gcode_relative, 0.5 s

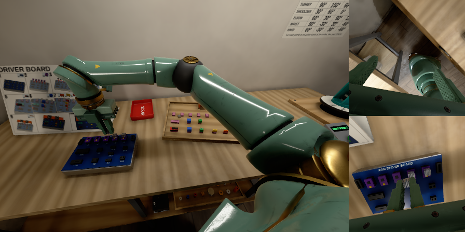R 569 -38 94, -1 0 -100, -52 -86 1, 12. L 452 360 236, 0 0 -100, 0 -100 0, 110. Base. Head -38 40. Camera 181 -51 415, 61 -47 -64, -61 -79 0

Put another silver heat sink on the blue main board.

T1 G91 G1 X9.5 Y15.4 Z-18.3 A0.2 B-0.2 C-0.3 S0.0
